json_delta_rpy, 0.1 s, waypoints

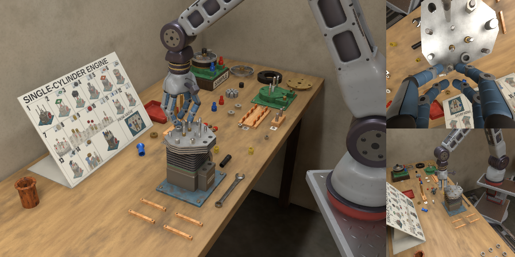R 738 -253 186, 0 0 -100, 86 51 0, 22, tips 18 -21 147, 18 17 146, -18 11 147, -18 -11 147. Base. Camera 752 757 761, -4 -85 -52, -100 5 0

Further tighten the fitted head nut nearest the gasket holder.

{"arm": {"position": {"x": -0.2, "y": 0.5, "z": 0.2}, "rotation": {"roll": -0.1, "pitch": 0.2, "yaw": 0.8}, "grip": 0.05, "thumb": {"thumb_x": 0.0, "thumb_y": 13.0, "thumb_z": -4.9}, "index": {"index_x": 0.0, "index_y": -16.9, "index_z": -7.0}, "middle": {"middle_x": 0.0, "middle_y": -18.4, "middle_z": -8.0}, "ring": {"ring_x": 0.0, "ring_y": 20.0, "ring_z": -9.0}}, "base": {"forward": 0.1, "left": 0.1, "turn_left": 0.1}}
